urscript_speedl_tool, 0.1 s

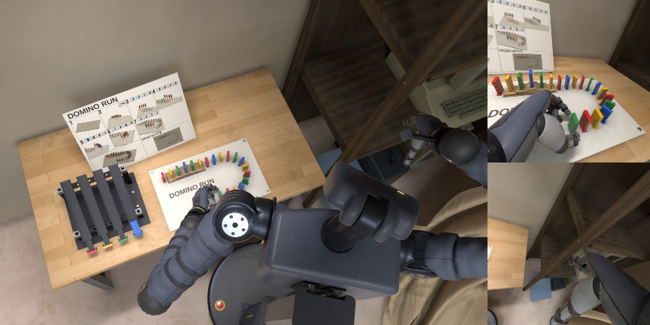R 514 884 447, 0 100 0, 19 0 98, 96, tips 15 -12 123, 21 106 124, 4 106 125, -13 107 122, -28 104 102. L 37 1437 463, 65 71 28, 40 0 -92, 23, tips 15 -20 124, 15 -73 125, 6 -44 73, -10 -41 64, -22 -39 57. Base. Camera 1470, 8 92 39, 100 -9 0

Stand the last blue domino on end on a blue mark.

speedl(in_tool([0.000, 0.000, 0.000, 0.00, 0.00, 0.00]), a=5) # right
rq_move(0) # right
set_thumb([0.000, 0.000, 0.000]) # right
set_index([0.000, 0.000, 0.000]) # right
set_middle([0.000, 0.000, 0.000]) # right
set_ring([0.000, 0.000, 0.000]) # right
set_little([0.000, 0.000, 0.000]) # right
speedl(in_tool([-0.021, 0.002, -0.125, 0.00, -0.04, -0.06]), a=5) # left
rq_move(193) # left
set_thumb([0.000, 0.000, 0.000]) # left
set_index([0.000, 0.000, 0.000]) # left
set_middle([0.000, 0.000, 0.000]) # left
set_ring([0.000, -0.002, 0.013]) # left
set_little([0.000, 0.000, 0.000]) # left
set_base([0.000, 0.000, 0.00])
